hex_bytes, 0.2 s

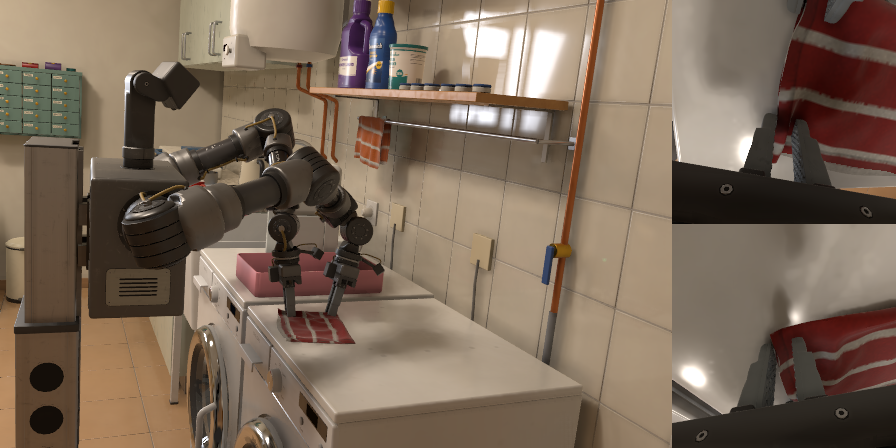R 31 508 1577, -22 96 -18, 24 -13 -96, 17. L -70 510 1551, 14 99 -7, 25 -11 -96, 17. Base. Camera 1375, 2 18 98, 100 -8 0

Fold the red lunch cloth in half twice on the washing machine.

80D7FD8027F67FB801C76800800800800800800D84800800800
